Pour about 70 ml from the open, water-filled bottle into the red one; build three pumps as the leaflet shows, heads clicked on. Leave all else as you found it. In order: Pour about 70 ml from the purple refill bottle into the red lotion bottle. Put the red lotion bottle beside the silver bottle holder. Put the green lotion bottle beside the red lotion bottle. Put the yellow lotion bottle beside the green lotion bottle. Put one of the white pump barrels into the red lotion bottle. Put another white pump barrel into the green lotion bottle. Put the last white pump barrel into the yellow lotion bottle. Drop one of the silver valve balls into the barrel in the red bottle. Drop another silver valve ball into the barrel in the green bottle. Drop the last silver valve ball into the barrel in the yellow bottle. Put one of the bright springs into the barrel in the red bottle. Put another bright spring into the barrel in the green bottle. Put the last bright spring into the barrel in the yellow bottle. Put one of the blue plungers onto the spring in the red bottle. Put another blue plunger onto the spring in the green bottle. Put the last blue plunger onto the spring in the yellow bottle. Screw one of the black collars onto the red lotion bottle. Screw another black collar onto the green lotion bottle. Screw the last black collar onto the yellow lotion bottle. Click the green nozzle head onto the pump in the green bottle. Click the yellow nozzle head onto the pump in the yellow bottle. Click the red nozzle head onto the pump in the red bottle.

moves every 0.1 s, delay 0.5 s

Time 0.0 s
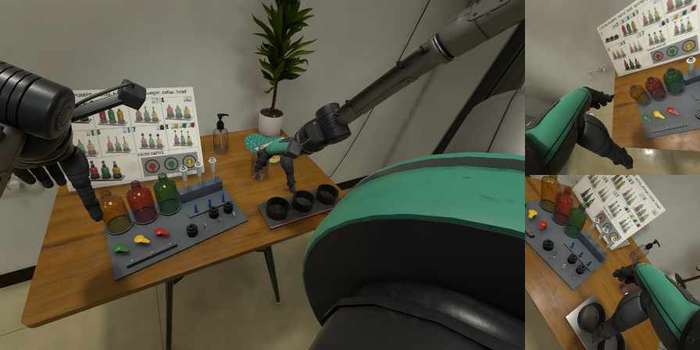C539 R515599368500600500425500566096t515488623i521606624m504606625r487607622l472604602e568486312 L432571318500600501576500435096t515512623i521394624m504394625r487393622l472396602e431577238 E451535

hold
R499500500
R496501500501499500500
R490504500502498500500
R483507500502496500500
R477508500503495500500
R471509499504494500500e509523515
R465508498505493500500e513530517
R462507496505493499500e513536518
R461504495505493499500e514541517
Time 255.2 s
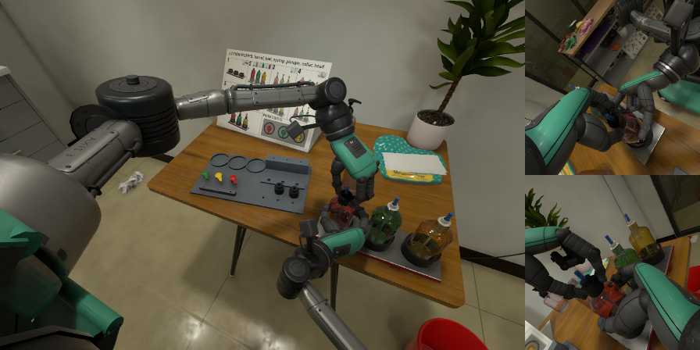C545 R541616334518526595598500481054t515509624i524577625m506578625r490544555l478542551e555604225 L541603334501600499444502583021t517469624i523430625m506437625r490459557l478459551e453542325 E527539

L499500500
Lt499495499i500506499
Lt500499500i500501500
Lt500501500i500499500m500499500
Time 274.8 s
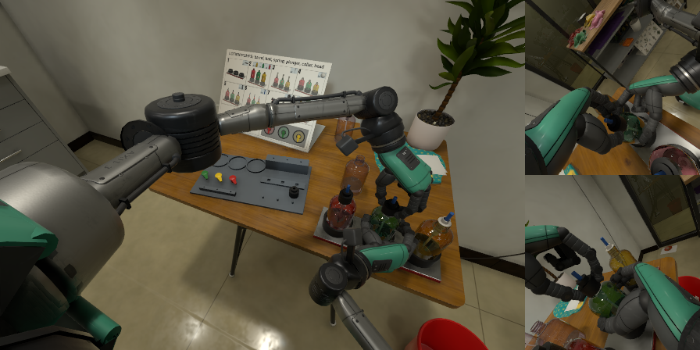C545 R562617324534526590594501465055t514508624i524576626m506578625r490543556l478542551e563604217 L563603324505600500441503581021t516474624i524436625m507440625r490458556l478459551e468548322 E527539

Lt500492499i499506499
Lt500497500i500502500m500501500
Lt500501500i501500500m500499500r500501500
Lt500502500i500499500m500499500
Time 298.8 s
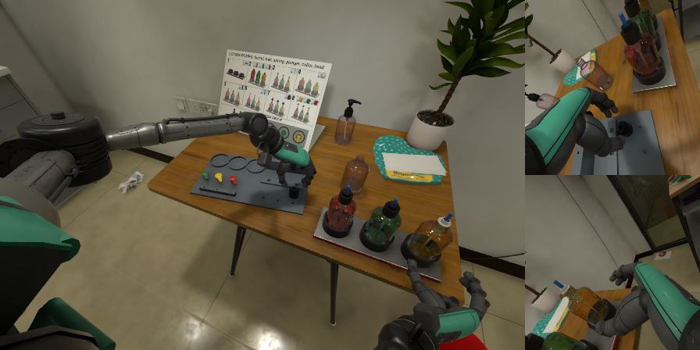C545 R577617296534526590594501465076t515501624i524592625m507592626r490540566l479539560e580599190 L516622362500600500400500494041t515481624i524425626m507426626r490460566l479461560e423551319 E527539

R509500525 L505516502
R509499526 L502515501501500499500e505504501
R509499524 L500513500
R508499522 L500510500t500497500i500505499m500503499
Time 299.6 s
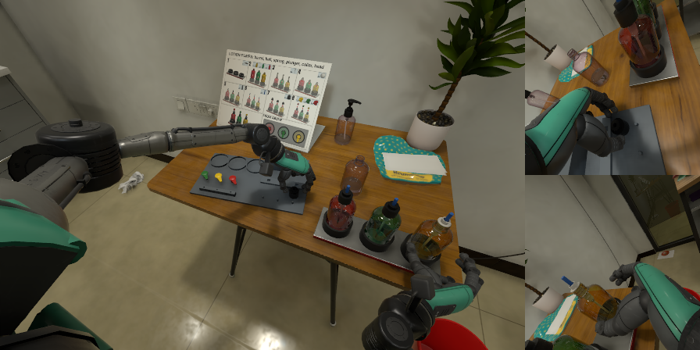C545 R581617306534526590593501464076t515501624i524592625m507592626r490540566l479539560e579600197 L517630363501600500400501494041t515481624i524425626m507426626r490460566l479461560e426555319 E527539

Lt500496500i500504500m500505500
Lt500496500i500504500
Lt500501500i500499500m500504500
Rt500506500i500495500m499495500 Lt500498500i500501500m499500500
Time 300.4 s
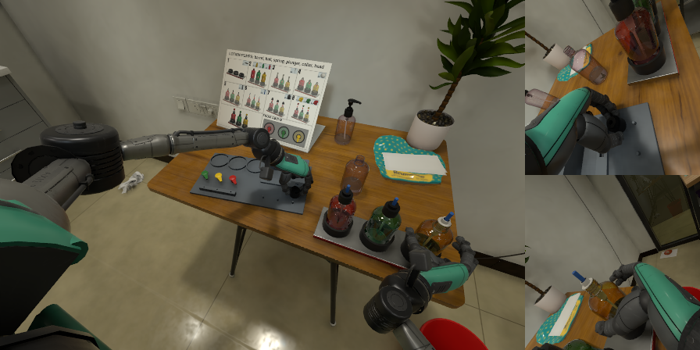C545 R584617314534526590594501465076t515501624i524592625m507592626r490540566l479539560e579601204 L517632363501600501400501494025t515475625i524434625m507435625r490460566l479461560e427556319 E527539

Rt499500500i500495500m500495500 Lr500500497l501499497
Rt499499500i500495500m500495500
Ri500495500m500494500 Lr500500497l500500498
Ri500495500m500494499 Lr500500497l500500498
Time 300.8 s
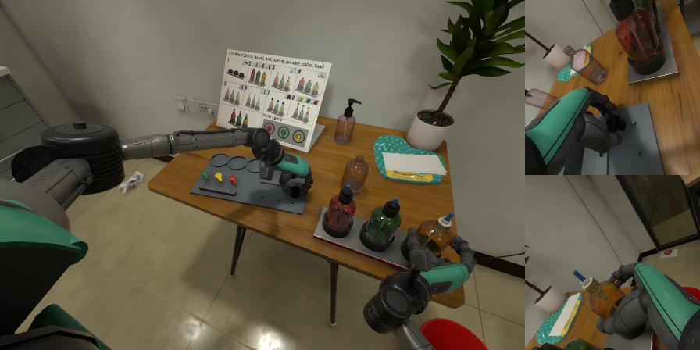C545 R584617314534526590594501465065t515507624i524586625m506587626r490540566l479539560e579601204 L517632363501600501400501494023t515473624i524435625m506436625r490460564l479461558e427556319 E527539

Ri500495500m500500499
Rt501507500i499499500m500499499r500501499
Rt501513500i499498499m500497499r500500498l500500498 Lt500491498r499499499l500499498
Rt501517499i499496499m500493499r500500497l501500497
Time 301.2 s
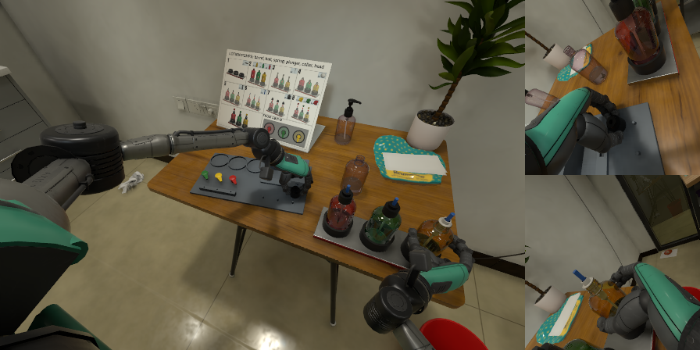C545 R584617314534526590594501465058t515507624i524580625m506581626r490540566l479539560e579601204 L517632363501600501400501493023t515473624i524435626m506436625r491460561l479460555e427556319 E527539

Rt500514499i500494499r500500497
Rt500514499i500492499m500492498r500500497l501501497 Lr500499499l500499499
Rr500500497 L501493499
Rr500500497l500500498 L504481497500499500500
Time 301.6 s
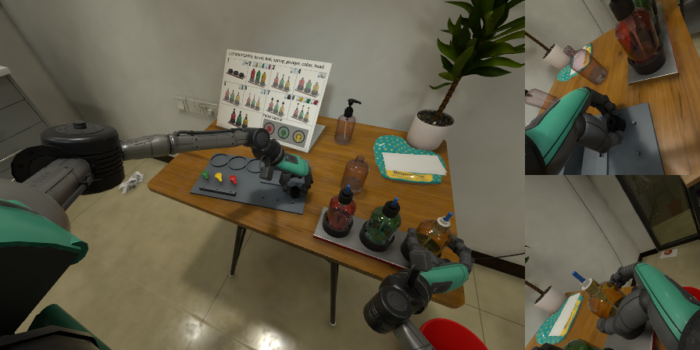C545 R584617314534526590594501465057t515507624i524578626m506579625r490540566l479539559e579601204 L517632363501600501400501493023t515473624i524435626m506436625r491460558l479460553e427556319 E527539

Rm500492499r500500497l500500498 L510471493500495500500r500498499
L519466486500489501500
Rr500501497l500501498 L526464481499485501500
L531463478499483500500t501489497i499506498m500505498
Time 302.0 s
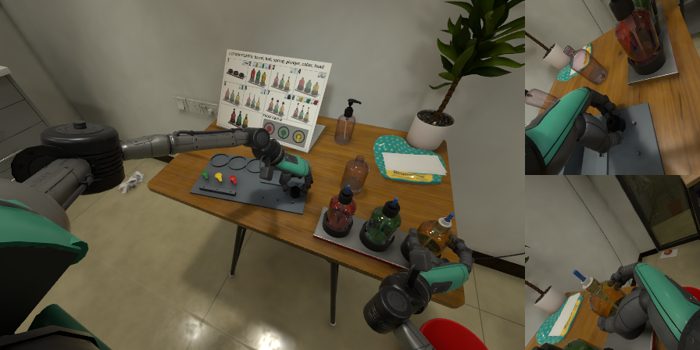C545 R584617314534526590594501465055t515509624i524578625m506579625r490540562l479540556e579601204 L517632363501600501400501493023t514473624i524435626m506436625r490459557l478459551e427556319 E527539

L532463477499482500500t501488497i499507498m500506498
Rr500501499l500501499 L532462477500482500500e515483507
L533462477500482500500e520484507
L533463477500481500500e526486507
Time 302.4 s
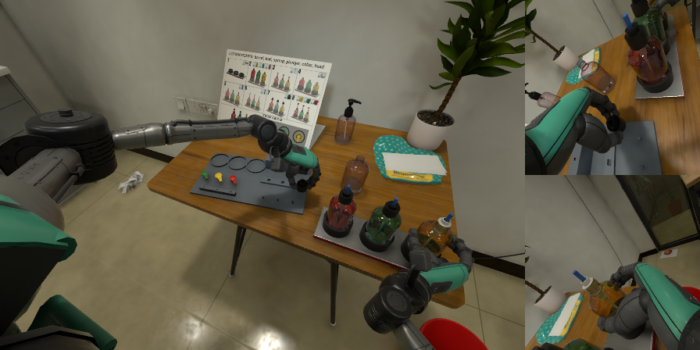C545 R584617314534526590594501465055t515509624i524578625m507579625r490540559l479540553e579601204 L523620359500600501401500483023t514473624i524435626m506436625r490457556l478458551e426551320 E527539

Rm499492498r499501499 L535466475499481500500e533488507
L538471474499481500500e540489506
L541478472500481500500
L543484470500481500500
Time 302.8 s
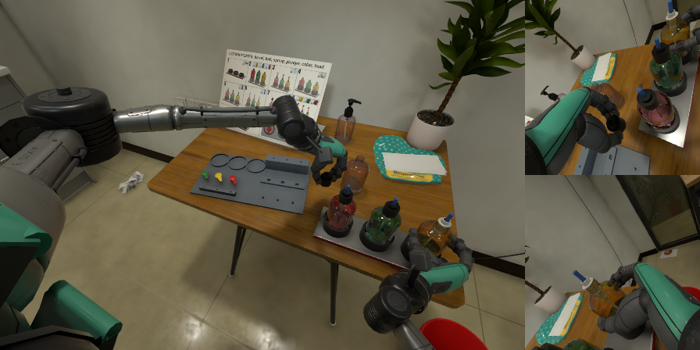C545 R584617314534526590594501465055t515509624i524578625m507579625r490541557l478541552e579601204 L535604350500600501409501459022t514473624i524435625m507436625r490457556l478458551e429544323 E527539

L544490469500482501500
L544493469500482501500e560495490
L543495469501482500500e560495485
L542496470501483500500e557497480
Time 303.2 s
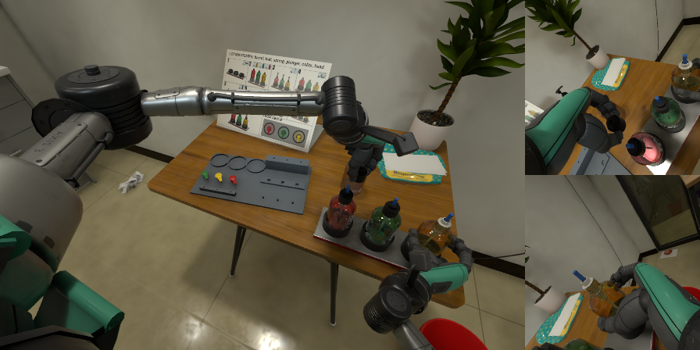C545 R584617314534526590594501465055t515508624i524578625m506579625r490542556l478541551e579601204 L550591340501600500423500436022t514473624i524435625m507436625r490457556l478458551e442539325 E527539

L537498473501485500500e550499478
L530499478500488500500e541499478
L521502485500491500500
L514506490500494499500
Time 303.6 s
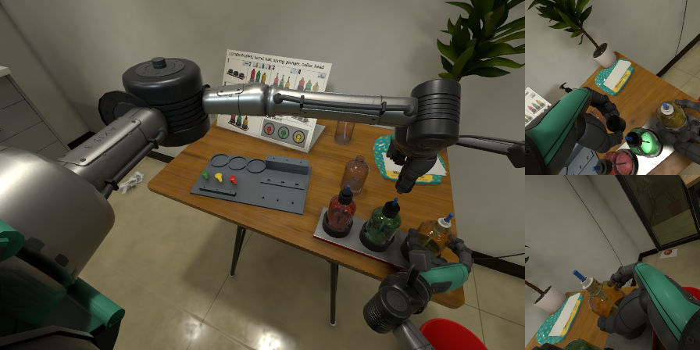C545 R584617314534526590594501465055t515508624i524578625m506579625r490542556l478541551e579601204 L568587327500600500443500418022t514473624i524435625m507436625r490457556l478458551e466537324 E527539

L507508495501497499500
hold
L500501500
hold
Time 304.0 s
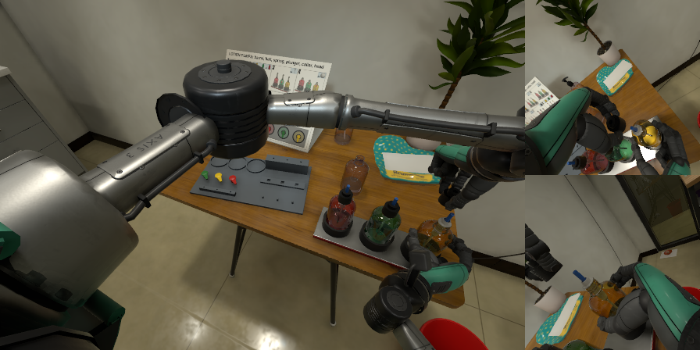C545 R584617314534526590594501465055t515508624i524578625m506579625r490542556l478541551e578601204 L582587317500600500460500408022t514473624i524435625m507436625r490457556l478458551e487536315 E527539

hold
hold
L497503498501500500500
L495506496502499501500
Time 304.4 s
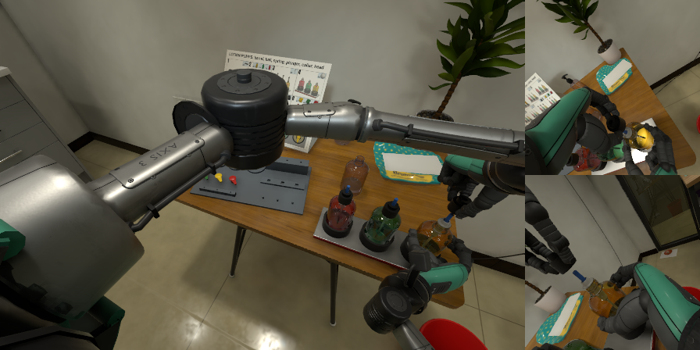C545 R584617314534526590594501465055t515508624i524578625m506579625r490542556l478541551e579601204 L585589315500600501464501407022t514473624i524435625m507436625r490457556l478458551e492537311 E527539

L496509496
L498510497
L500511499
L500511500e501510499
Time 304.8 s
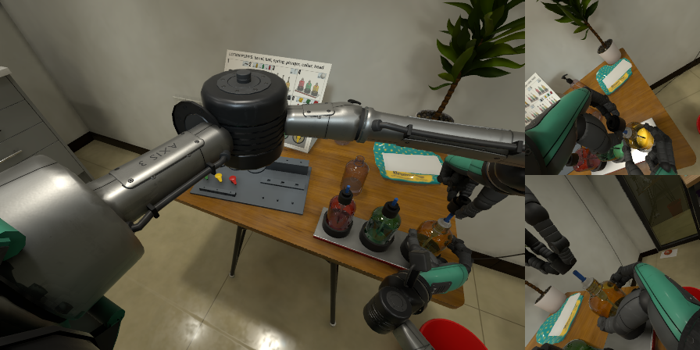C545 R584617314534526590594501465055t515508624i524578625m506579625r490542556l478541551e579601204 L585589315501600501464501407022t514473624i524435625m507436625r490457556l478458551e492537311 E527539

L500510500e500512499
L499510500e499513499
L500509500
L500509500
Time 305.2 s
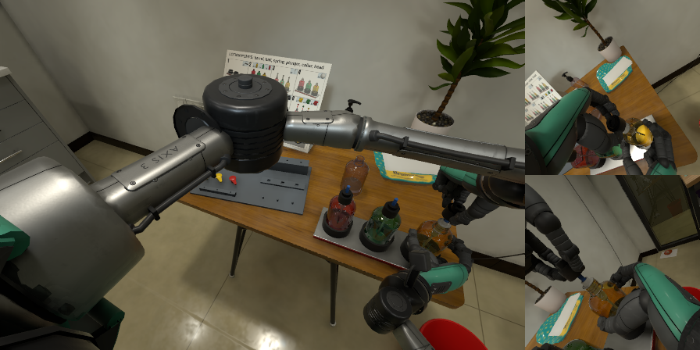C545 R584617314534526590594501465055t515508624i524578625m506579625r490542556l478541551e579601204 L584593313500600503465502406022t514473624i524435625m507436625r490457556l478458551e492539312 E527539

L500506500
hold
hold
hold
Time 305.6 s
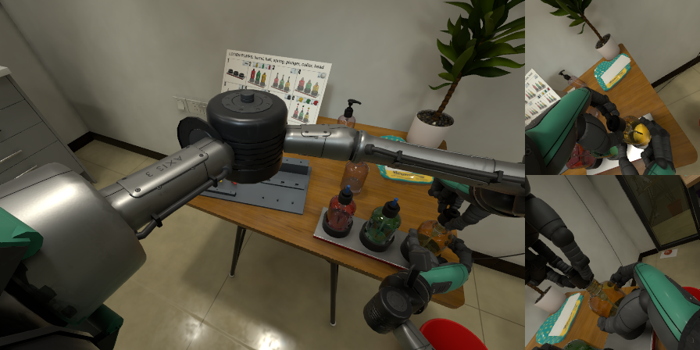C545 R584617314534526590594501465055t515508624i524578625m506579625r490542556l478541551e579601204 L584597313500600502465502406022t514473624i524435625m507436625r490457556l478458551e492543311 E527539

L500503499
L500506499
L500507500
L500505500500502500500
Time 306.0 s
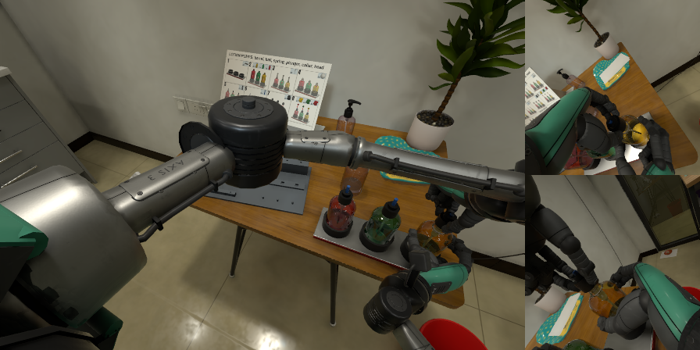C545 R584617314534526590594501465055t515508624i524578625m506579625r490542556l478541551e579601204 L584599314500600502465502406022t514473624i524435625m507436625r490457556l478458551e492545311 E527539

L499504500500511500500
L499504500500522500500
L498504501499536500500e471497519
L498504501499547501500e466496520
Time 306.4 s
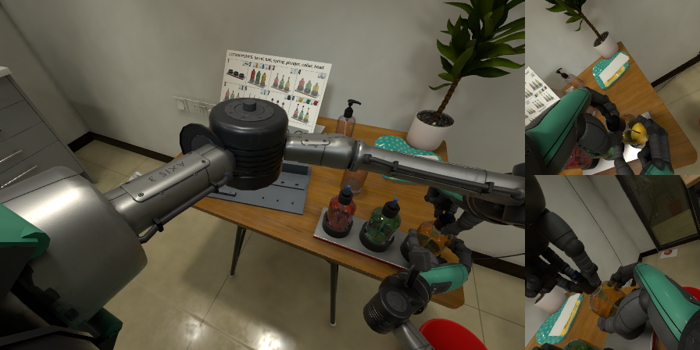C545 R584617314534526590594501465055t515508624i524578625m506579625r490542556l478541551e579601204 L584601313500600502465502406022t514473624i524435625m507436625r490457556l478458551e492546311 E527539

L498502500499552500500e467498517
L498502500499552499500
L499502501499549499500e482496508
Ri499494500r500501500 L499502502499545499500
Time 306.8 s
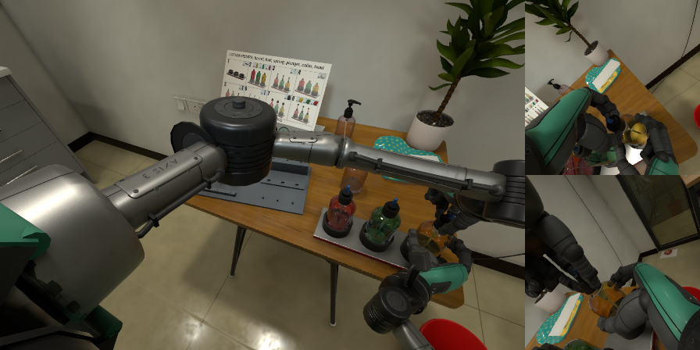C545 R584617314534526590594501465055t515508624i524578625m506579625r490542556l478541551e579601204 L584602314500600503446503416022t515473624i524435625m507436625r490457556l478458551e488546313 E527539

L499501502500542499500
L499502502500541499500
L499502502500541500500
L500501501499538500500
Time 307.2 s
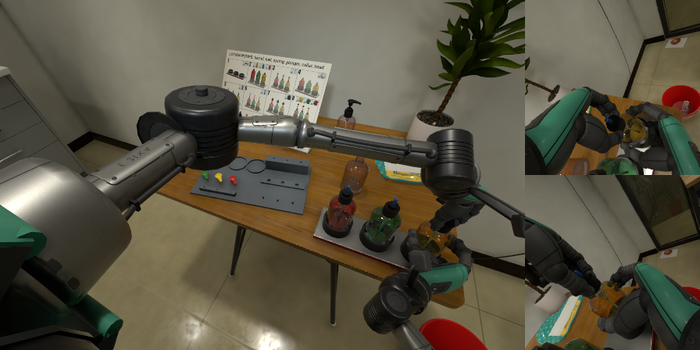C545 R584617314534526590594501465055t514508624i524577625m506578625r490542556l478541551e579601204 L584602313501600502407502464022t515473624i524435625m507436625r490457556l478458551e476545320 E527539

L500501501499532500500t501489497m499506497
L499501501500521500500
hold
L499501501
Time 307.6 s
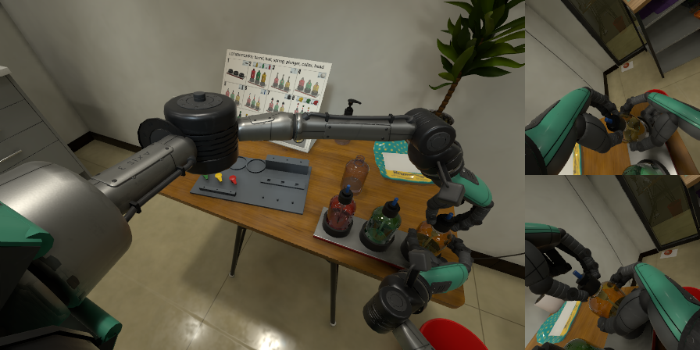C545 R584617314534526590594501465055t514508624i524577625m506578625r490543556l478541551e579601204 L584602314503600501405502531022t515472624i524435625m507436625r490457556l478458551e476547319 E527539

hold
Lt499490498m500505498
Lt500496499i500503499m500502499
L499501501500501500500t500501500i500499500m500499500
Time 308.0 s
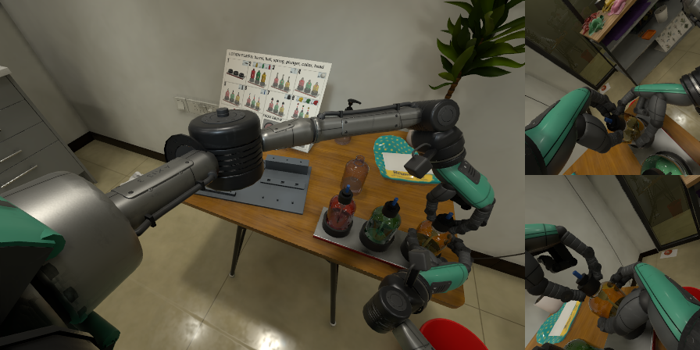C545 R584617314534526590594501465055t514508624i524577626m506578625r490543556l478541551e578601204 L584602314503600500424502564022t516472624i524434625m506436625r490457556l478458551e484551314 E527539

Li500499500
Lt500502500i500499500m500499500
Lt500503500i500499500m500498500
L500500500t500504500i500497500m500497500
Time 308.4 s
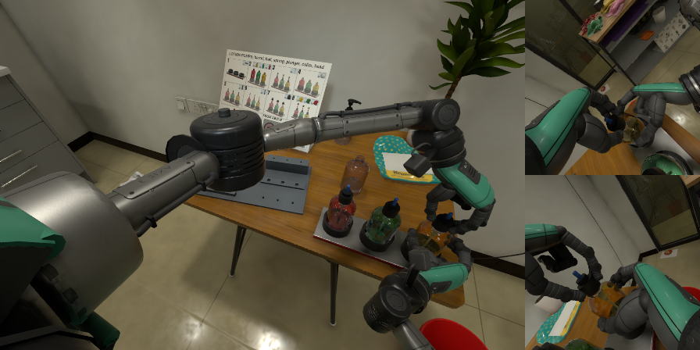C545 R584617314534526590594501465055t514508624i524577626m506578625r490543556l478541551e579601204 L584602314503600500424502565022t516472624i524434625m506436625r490457556l478458551e485551314 E527539

Lt500505500i499494500m500493500r500502504l500501504
Li499494499m500492500r500501504l500501503
Lt499503500i500497499m500496500r500502507l501502505
Ll500500503
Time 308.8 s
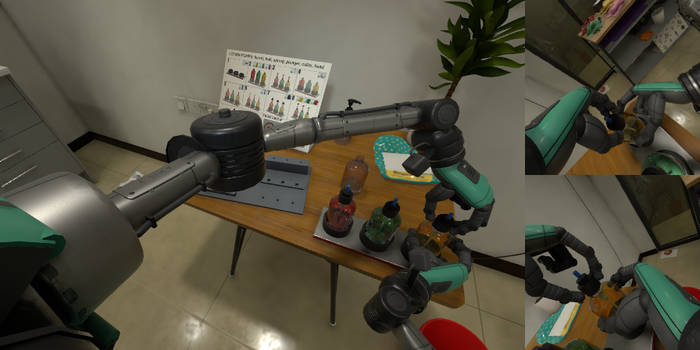C545 R584617314534526590594501465055t514508624i524577626m506578625r490543556l478541551e579601204 L584602314503600499424503565026t516474624i524431626m506433625r490457556l478458551e485551314 E527539

Li500501500r500500503l500500503
L500500500500499500500r500500502l500500502
L500500500500492500500r500500502
L499500499500482500500l500500501e483495510
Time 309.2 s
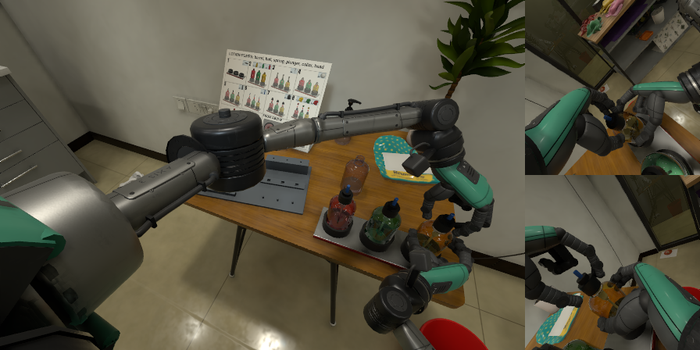C545 R584617314534526590594501465055t514508624i524577626m506578625r490543556l478541551e579601204 L583602314503600500424502565038t516479624i523425625m506426625r490458560l478459554e485551314 E527539

L499500499500471500500r500500501l500500501
L499500499500464500500
L499500499500460500500
L499500498499459500500l501501501e488496506
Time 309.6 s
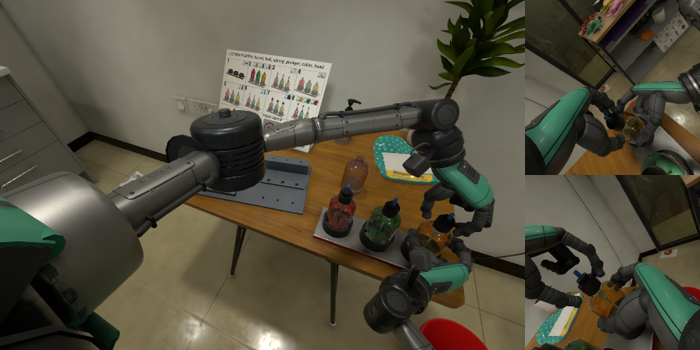C545 R584617314534526590594501465055t514508624i524577626m506578625r490543556l478541551e579601204 L584602314503600500423502564039t515480624i524426625m506426625r490459564l478460557e485551314 E527539

L500500497499458500500e495514500
L501501498500454500500e504522494
L501500499501450501500
L501499500501447501500
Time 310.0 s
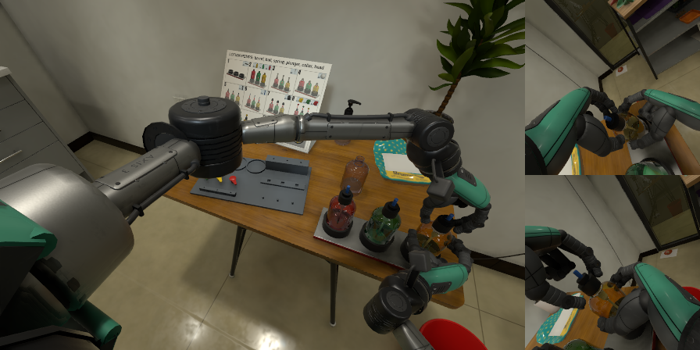C545 R584617314534526590594501465055t514508624i524577626m506578625r490543556l478541551e579601204 L583603314502600501404502526039t515480624i524426625m506426625r490459566l478460558e477548319 E527539

L501500499501446501500i500499500
L501500499501452500500t500496500i500503500m500504500
L501500499501462500500e530500482
L500500500500476501500t500496500m500504500
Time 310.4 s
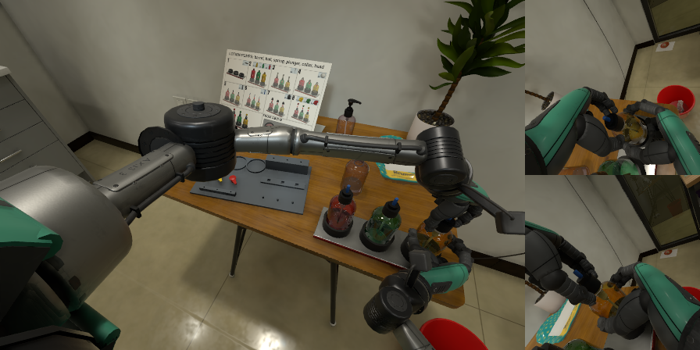C545 R584617314534526590594501465055t514508624i524577626m506578625r490543556l478541551e579601204 L583602313502600501407502465039t515480624i524426625m506426625r490459566l479461559e474550319 E527539

Lt500497500i500503500m500504500
L499500500500497501500t500497500i500503500m501504500
Lt500497500i500503500m501504500
Lt500497500i500503500m500504500
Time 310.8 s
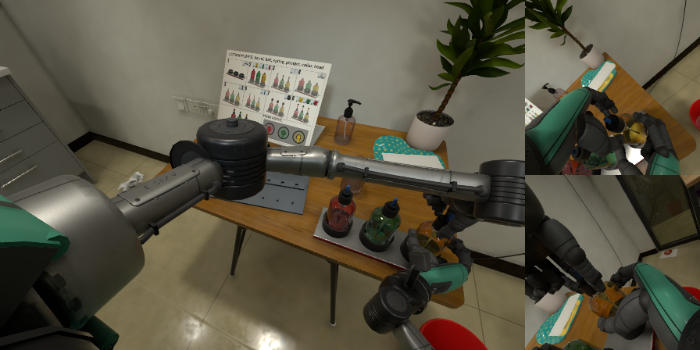C545 R584617314534526590594501465055t515508624i524577626m506578625r490543556l478541551e579601204 L584602313501600502451503413035t515478624i524427625m506428625r490459566l479461559e485553313 E527539

Lt500501500i500503500m500504500
L500500500500507500500i500503500m500499500
L500500500500518500500t500499500i500499500m500501500
L499500500500531500500t500494499i500501500m500502499
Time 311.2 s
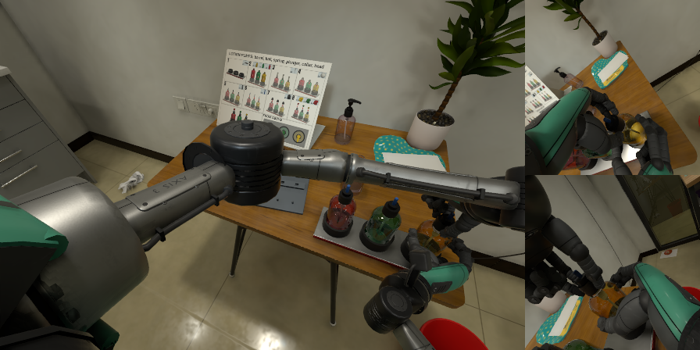C545 R584617314534526590594501465055t514508624i524577626m506578625r490543556l478541551e579601204 L584602313500600502465502406027t515474624i523431625m506433625r490459566l479461559e491552309 E527539

L499500501499543500500t501489498i500503499m500505498r500500497l500500498
L498500501499551500500t500488497i499505499m500506498e466495519
L498500501499554499500t500488497m499507498r500500497l501500497
L499499501499551499500t500489497i499505499r500500497e479493510
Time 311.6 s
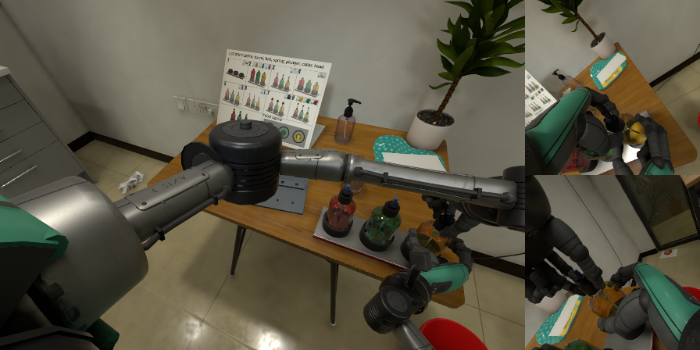C545 R584617314534526590594501465055t515508624i524577626m506578625r490543556l478541551e579601204 L584602313500600502459502409026t515475624i524434625m507434625r490459566l479461559e490553310 E527539

L500499501499547499500l501499497
L500499501499544499500r500500497
L500499502499543499500r500500497l500500498
L500499502499544499500t499490498l500500498
